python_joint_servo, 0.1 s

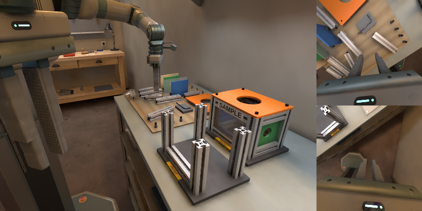R joints 76 57 -69 129 -91 102 -109, 466 -279 273, 0 0 -100, 0 -100 0, 20. L joints 63 82 -85 133 -108 76 63, 378 422 129, 0 0 -100, 18 -98 0, 44. Torso joints 862. Base. Camera 671 -416 422, -30 86 -41, 95 32 -3
right.servo_j([1.319, 0.991, -1.201, 2.260, -1.580, 1.777, -1.901])
right.gripper.move(0.020)
left.servo_j([1.099, 1.436, -1.490, 2.313, -1.887, 1.327, 1.091])
left.gripper.move(0.044)
torso.move(0.862)
base.move(0.000, 0.000, 0.000)

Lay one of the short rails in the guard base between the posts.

right.servo_j([1.319, 0.990, -1.202, 2.258, -1.581, 1.778, -1.901])
left.servo_j([1.024, 1.563, -1.522, 2.255, -1.906, 1.190, 1.083])
